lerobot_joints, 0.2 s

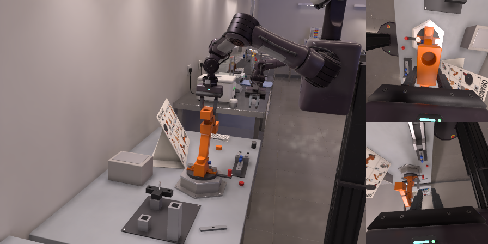R joints 38 86 -52 98 -70 50 8, 374 -311 1096, -8 82 -57, -100 -9 0, 23. L joints 116 18 -119 92 -67 24 78, 510 66 1135, 1 -3 -100, 100 9 0, 46. Torso joints 878. Base. Camera 98 1473 1525, 34 -90 -29, -93 -36 4
{"right_j1.pos": 38.0, "right_j2.pos": 86.2, "right_j3.pos": -51.8, "right_j4.pos": 98.4, "right_j5.pos": -69.9, "right_j6.pos": 49.9, "right_j7.pos": 7.9, "right_grip.pos": 21, "left_j1.pos": 116.3, "left_j2.pos": 18.5, "left_j3.pos": -118.7, "left_j4.pos": 92.3, "left_j5.pos": -67.0, "left_j6.pos": 24.0, "left_j7.pos": 78.0, "left_grip.pos": 42, "t1.pos": 878.1, "forward.pos": 0.0, "left.pos": 0.0, "turn_left.pos": 0.0}

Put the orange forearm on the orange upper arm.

{"right_j1.pos": 38.0, "right_j2.pos": 86.3, "right_j3.pos": -51.8, "right_j4.pos": 98.4, "right_j5.pos": -69.9, "right_j6.pos": 49.9, "right_j7.pos": 7.9, "right_grip.pos": 21, "left_j1.pos": 116.3, "left_j2.pos": 18.7, "left_j3.pos": -118.5, "left_j4.pos": 92.6, "left_j5.pos": -66.9, "left_j6.pos": 23.9, "left_j7.pos": 78.2, "left_grip.pos": 33, "t1.pos": 878.2, "forward.pos": 0.1, "left.pos": 0.0, "turn_left.pos": 0.0}
